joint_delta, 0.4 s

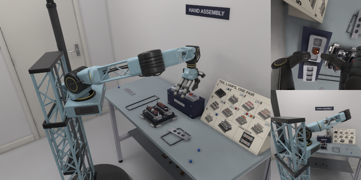R joints 34 72 78 94 -72 78 -161, 759 118 172, -2 -2 -100, -79 -61 2, 28, tips 0 -27 158, 30 124 157, 0 24 160, -30 125 156. Torso joints 604. Base. Camera 405 -1268 936, -1 89 -46, 99 -4 -10

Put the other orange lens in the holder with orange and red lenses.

R503507490510487480501501t500500500i500500500m500501500r500500500 B500500500
